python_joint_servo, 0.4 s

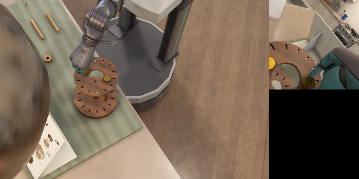R joints -24 111 46 -10 -76 15, 604 228 1172, 0 -1 -100, 99 15 0, 2, tips 9 31 123, 21 63 123, 6 35 81, -8 30 75, -17 32 65. Torso joints 680. Base. Camera 1178 838 2761, -37 -23 -90, -67 74 8
arm.servo_j([-0.414, 1.946, 0.046, -0.167, -1.323, 0.253])
arm.gripper.move(0.002)
arm.move_thumb(0.009, 0.031, 0.123)
arm.move_index(0.021, 0.063, 0.123)
arm.move_middle(0.006, 0.035, 0.081)
arm.move_ring(-0.008, 0.030, 0.075)
arm.move_little(-0.017, 0.032, 0.065)
torso.move(0.680)
base.move(0.000, 0.000, 0.000)

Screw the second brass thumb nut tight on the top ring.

arm.servo_j([-0.416, 1.946, 0.046, -0.168, -1.325, 0.255])
arm.gripper.move(0.006)
arm.move_thumb(0.015, 0.027, 0.122)
arm.move_index(0.016, 0.068, 0.122)
arm.move_middle(0.006, 0.034, 0.080)
